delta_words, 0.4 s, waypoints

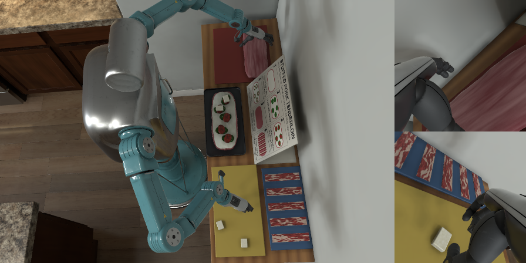R 43 1449 247, 0 100 0, 91 0 -42, 29, tips 16 17 107, 16 77 108, 7 44 74. L 173 1436 1070, 0 100 0, -100 0 -1, 96, tips 15 32 111, 21 -125 112, 4 -125 113. Base. Camera 2367, -9 92 38, 100 9 0

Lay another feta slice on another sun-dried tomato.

R down 53 ccw 1 close 1t500500500i500500500m500500500 L right 0t499501499m500500500 B500500500
